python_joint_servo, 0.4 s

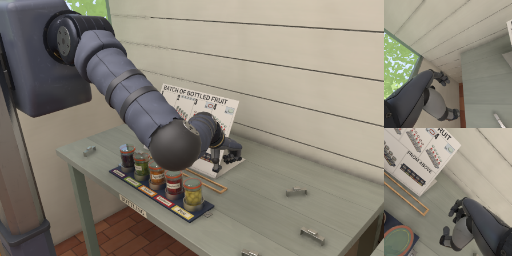R joints -9 62 -26 118 20 -45 46, 416 -312 139, 4 0 -100, 99 12 4, 15, tips 17 26 107, 17 68 107, 6 43 74, -10 40 66, -21 39 60. L joints 72 108 -91 132 48 -53 66, 368 470 320, 0 0 -100, -91 -42 0, 69, tips 16 -5 125, 23 -88 125, 7 -89 126, -10 -40 66, -21 -39 60. Torso joints 920. Base. Camera -304 -963 700, 62 68 -40, 72 -69 -6
right.servo_j([-0.151, 1.084, -0.457, 2.063, 0.344, -0.783, 0.803])
right.gripper.move(0.015)
right.move_thumb(0.017, 0.026, 0.107)
right.move_index(0.017, 0.068, 0.107)
right.move_middle(0.006, 0.043, 0.074)
right.move_ring(-0.010, 0.040, 0.066)
right.move_little(-0.021, 0.039, 0.060)
left.servo_j([1.265, 1.893, -1.581, 2.299, 0.831, -0.920, 1.147])
left.gripper.move(0.069)
left.move_thumb(0.016, -0.005, 0.125)
left.move_index(0.023, -0.088, 0.125)
left.move_middle(0.007, -0.089, 0.126)
left.move_ring(-0.010, -0.040, 0.066)
left.move_little(-0.021, -0.039, 0.060)
torso.move(0.920)
base.move(0.000, 0.000, 0.000)

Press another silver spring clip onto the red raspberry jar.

right.servo_j([-0.538, 1.370, -0.240, 2.009, 0.271, -0.438, 1.035])
right.gripper.move(0.016)
right.move_thumb(0.017, 0.025, 0.106)
right.move_index(0.017, 0.069, 0.107)
right.move_ring(-0.010, 0.041, 0.065)
left.servo_j([1.264, 1.891, -1.583, 2.297, 0.829, -0.919, 1.149])
left.move_ring(-0.010, -0.041, 0.066)
left.move_little(-0.021, -0.039, 0.059)
